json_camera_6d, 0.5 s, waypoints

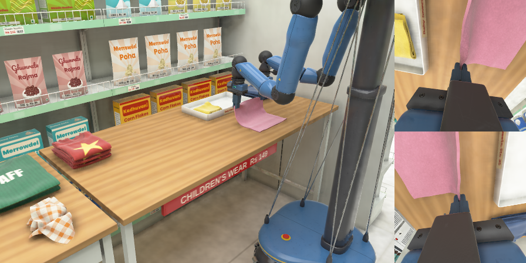R 362 -193 1846, -2 91 42, -70 -31 64, 3. L 204 -135 1710, -2 90 43, 71 32 -63, 4. Base. Camera 1454, -1 -92 -40
{"right": {"position": [0.362, -0.193, 1.846], "rotation": [-0.713, 0.286, -0.640, -0.701, -0.311, 0.642], "gripper": 0.003}, "left": {"position": [0.204, -0.135, 1.710], "rotation": [0.709, -0.289, 0.644, 0.705, 0.319, -0.633], "gripper": 0.004}, "base": [0.000, 0.000, 0.000]}

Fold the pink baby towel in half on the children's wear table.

{"right": {"position": [0.384, -0.194, 1.817], "rotation": [-0.713, 0.283, -0.641, -0.693, -0.421, 0.585], "gripper": 0.001}, "left": {"position": [0.228, -0.136, 1.682], "rotation": [0.709, -0.294, 0.641, 0.697, 0.432, -0.572], "gripper": 0.002}, "base": [0.000, 0.000, 0.000]}
